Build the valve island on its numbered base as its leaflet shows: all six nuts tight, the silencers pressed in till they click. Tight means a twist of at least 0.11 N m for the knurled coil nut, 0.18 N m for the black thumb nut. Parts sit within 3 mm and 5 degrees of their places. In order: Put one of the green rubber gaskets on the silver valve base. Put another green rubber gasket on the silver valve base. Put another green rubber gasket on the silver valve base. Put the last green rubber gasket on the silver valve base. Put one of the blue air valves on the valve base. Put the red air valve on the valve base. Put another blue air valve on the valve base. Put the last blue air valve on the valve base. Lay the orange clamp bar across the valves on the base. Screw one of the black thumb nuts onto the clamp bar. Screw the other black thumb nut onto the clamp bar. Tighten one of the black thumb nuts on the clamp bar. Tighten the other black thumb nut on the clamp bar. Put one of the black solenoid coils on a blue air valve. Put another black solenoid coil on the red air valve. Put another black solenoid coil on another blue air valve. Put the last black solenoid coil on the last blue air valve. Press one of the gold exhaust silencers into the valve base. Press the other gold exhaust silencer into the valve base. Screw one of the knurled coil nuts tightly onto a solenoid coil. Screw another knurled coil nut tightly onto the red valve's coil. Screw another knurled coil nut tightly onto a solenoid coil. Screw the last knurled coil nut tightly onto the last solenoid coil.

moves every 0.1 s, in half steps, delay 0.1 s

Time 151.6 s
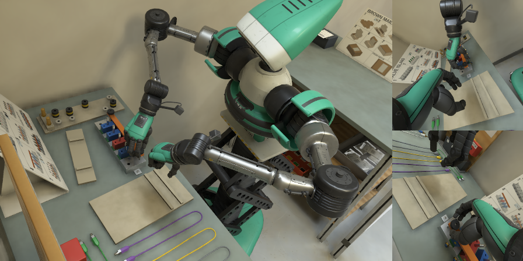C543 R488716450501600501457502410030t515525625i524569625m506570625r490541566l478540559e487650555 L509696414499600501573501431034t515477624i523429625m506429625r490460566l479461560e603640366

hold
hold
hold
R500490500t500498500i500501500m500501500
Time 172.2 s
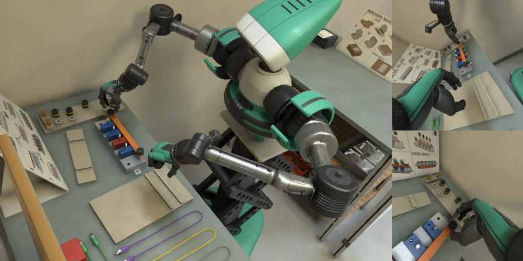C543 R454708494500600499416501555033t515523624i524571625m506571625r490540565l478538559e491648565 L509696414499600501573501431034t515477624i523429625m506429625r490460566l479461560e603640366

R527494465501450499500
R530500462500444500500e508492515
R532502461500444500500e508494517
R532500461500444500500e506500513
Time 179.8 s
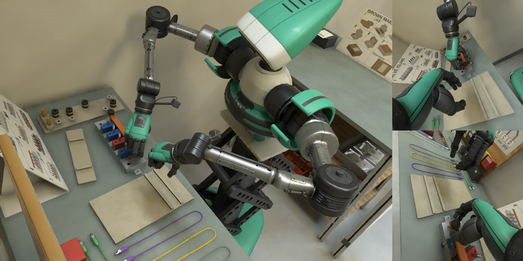C543 R488717450500600501499501400030t515524624i523569625m507569626r490541566l479539559e487648556 L509696414499600501573501431034t515477624i523429625m506429625r490460566l479461560e603640366

R500498500499482499500
hold
hold
Rt500501500m500498500
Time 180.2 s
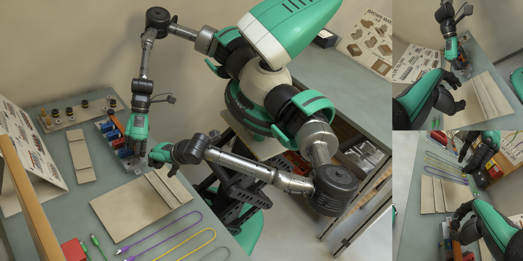C543 R488716450500600501503501400030t515524624i523569625m507569626r490541566l478539560e487648556 L509696414499600501573501431034t515477624i523429625m506429625r490460566l479461560e603640366

Rt500506500i500494500m500494500
R501500499t500510500i500490500
Rt500504500i500496500m500494500
Rm499497499
Rt502515495i499495498m499492496r500500498l501500499
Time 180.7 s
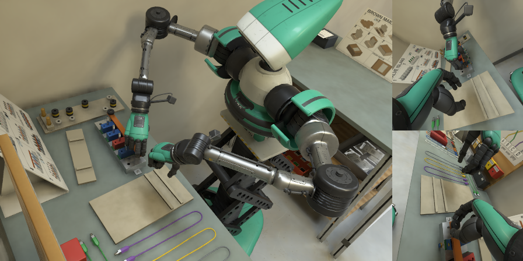C543 R488716450500600501503501400022t515528625i524564625m506565626r490541566l478539560e487648556 L509696414499600501573501431034t515477624i523429625m506429625r490460566l479461560e603640366

R501502501t503528490i498488496m499487494r500500497l501500497
Rt504533486i498485495m499483492
Rr500500497l501500497
Rt503532486i498486495m500482492r500500497l501500498
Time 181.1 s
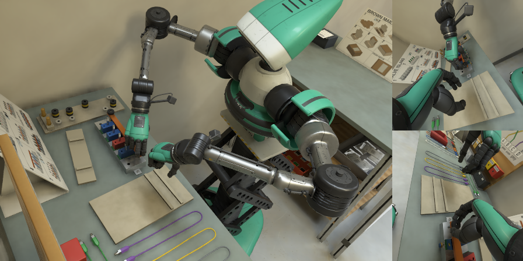C543 R489717450500600501503501400017t516531624i524562625m505564625r490540563l479539557e487648556 L509696414499600501573501431034t515477624i523429625m506429625r490460566l479461560e603640366

Rt503530487m500482492l500500498
R500498500500504500500t501523492i498490497m500486495r500500497l500500498
R500498500500510500500t501522492i499491497l500500498
R500500500500518500500r500501497l500501498e500490497
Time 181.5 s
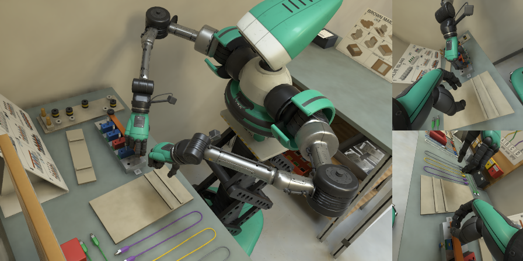C543 R489716450501600501499501400018t515530624i524562625m507565626r490540559l479540554e487648556 L509696414499600501573501431034t515477624i523429625m506429625r490460566l479461560e603640366

R500500500500524500500m499486494r500501497l500501498
R500500500501538499500
R500500500501556499500t503525491i498490497m499484493r500501498l500501499
R499500499500570500500t505528489i497489496m499482492l500501499
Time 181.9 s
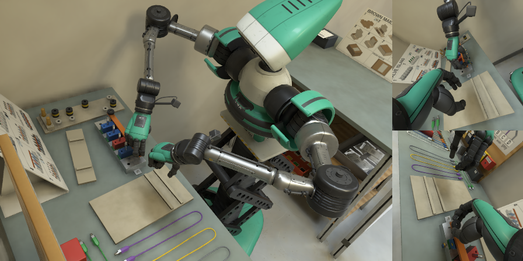C543 R489717450501600501469501405017t511531624i525561625m506565626r490542557l478541552e487647556 L509696414499600501573501431034t515477624i523429625m506429625r490460566l479461560e603640366

R499500499500576500500t508531487i497487496m499480491r500501499
R499500499500580500500t510531487i497487495r500502499e488502460
R496500498500580500500t513531487m499479490
R497498500500580500500t516531487
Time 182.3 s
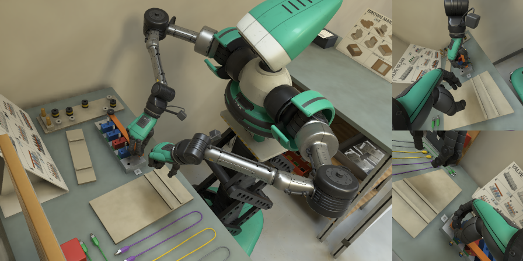C543 R489717449501600500424501434015t503532622i524558624m508566626r490543556l478542551e485648548 L509696414499600501573501431034t515477624i523429625m506429625r490460566l479461560e603641366

R496498501500582500500t520531487i497491496e491498427
R497498503500580500500t523530488i497493497
R497498503500578500500
R498498504501564499500t525529488
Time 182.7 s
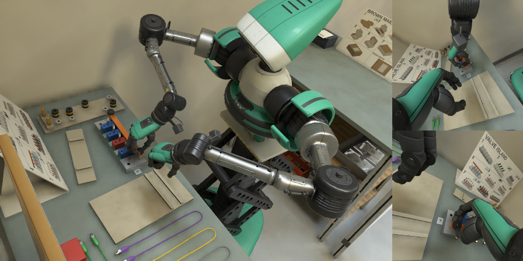C543 R489716448501600498402500481013t515534623i523556623m509567626r490543556l478542551e483649534 L509696414499600501573501431034t515477624i523429625m506429625r490460566l479461560e603640366

R497500505501546499500t519529488i498495498
R499500511503526497500t497520491i499493497m497480492e501496480
Rt493510496i499490497
Rt493507498
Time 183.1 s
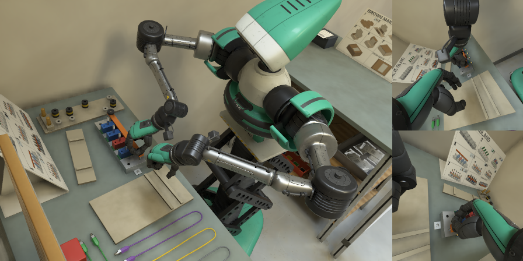C543 R487716448501600499400500497000t526551617i522558624m508560625r490543556l478542551e483649529 L508696414499600501573501431034t515477624i523429625m506429625r490460566l479461560e603640366

Rt492506498m497486494
Rt493504499i499490497m498486495
Rt494499501i500493498m498489496r500499501l500500501
R512500511t491487504i501502500m500499498r500497503l501498503
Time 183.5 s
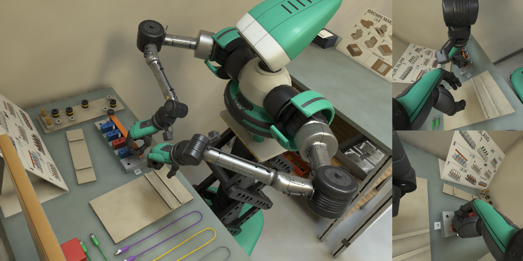C543 R487716448500600499400500497000t526551618i523558625m507561626r490543556l478542551e484649528 L508696414499600501573501431034t515477624i523429625m506429625r490460566l479461560e603640366

R512500511t490475506i501511501m500508499r500496507l501497505
Rt489471506i500512500m500511499r500499506l500499504
R511502509t487467506m499510500r500500504l500500503
Rt486469504i500504500m499505500r500500502l500500502
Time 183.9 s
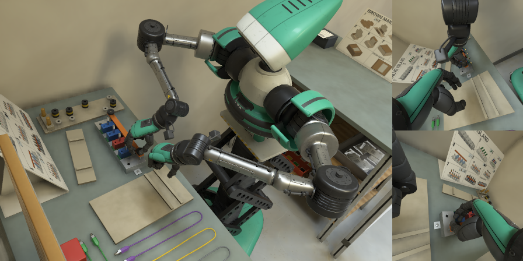C543 R488716449501600500400501497028t518527624i524570625m507571625r490540563l478540556e484649529 L509696414499600501573501431034t515477624i523429625m506429625r490460566l479461560e603640366

Rt493487501r500500502
Rt500502500m500499500r500500502l500500502
Rt503508500r500500502
R500500497l501500502
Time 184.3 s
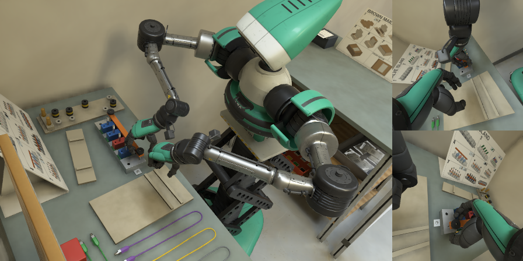C543 R488716449501600500400501497036t514520624i524571625m506571625r490540565l478539559e484649529 L509696414499600501573501431034t515477624i523429625m506429625r490460566l479461560e603640366

hold
hold
R501490501
R501478501
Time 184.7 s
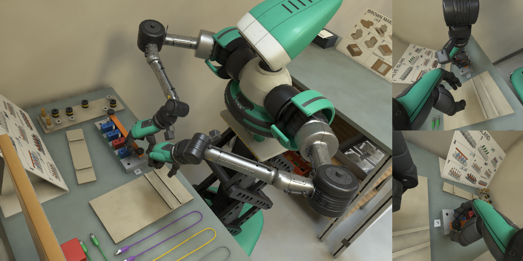C543 R488716449501600500400501497034t515522624i524571625m506571625r490540566l479539560e484649529 L509696414499600501573501431034t515477624i523429625m506429625r490460566l479461560e603640366

R497462505
R492454515
R479464543500496500500
R462480572500492500500e505486592
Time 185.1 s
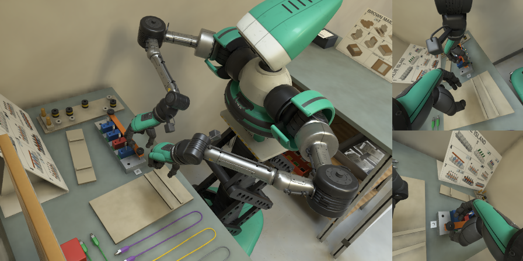C543 R486708453501600500400501496034t515522624i524571625m506571625r490540566l479539560e484646534 L509696414499600501573501431034t515477624i523429625m506429625r490460566l479461560e603640366

R448498598500490500500
R441504612500490500500
R441510617500488500500
R440510618500488500500
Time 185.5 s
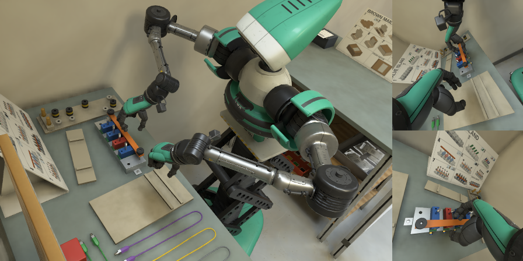C543 R475709474501600499401501488034t515522624i524571625m506571625r490540566l479539560e489648562 L509696414499600501573501431034t515477624i523429625m506429625r490460566l479461560e603640366

R441510617501488501500
R441510617501488501500
R438510617500490500500
R438510617500490500500
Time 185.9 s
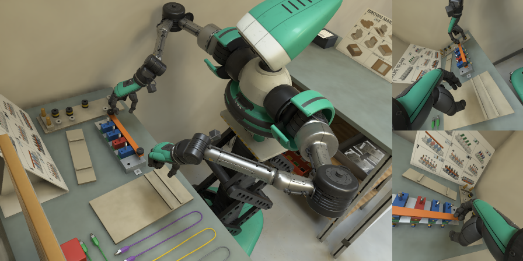C543 R464711498501600500402501480034t515522624i524571625m506571625r490540566l479539560e507653587 L509696414499600501573501431034t515477624i523429625m506429625r490460566l479461560e603640366

R440510616500490500500
R444514609501488501500
R454524587500490500500e558516534
R467532562e536514519
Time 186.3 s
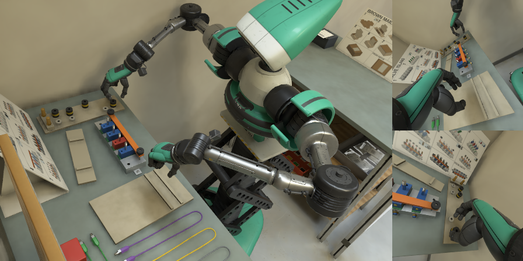C543 R453714519501600499404501472034t515522624i524571625m506571625r490540566l479539560e523656598 L509696415499600501573501431034t515477624i523429625m506429625r490460566l479461560e603640366

R483532532500498500500
R494522511
R501514501
hold
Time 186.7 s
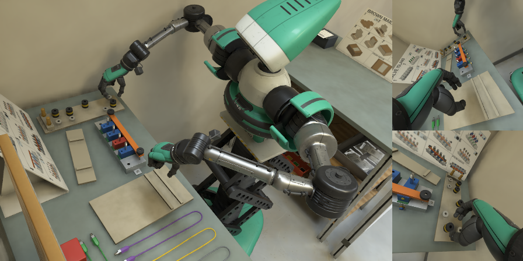C543 R451719524502600499404501471034t515522624i524571625m506571625r490540566l479539560e525658599 L509696414499600501573501431034t515477624i523429625m506429625r490460566l479461560e603641366

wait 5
R500498500
hold
hold
R501498501
hold
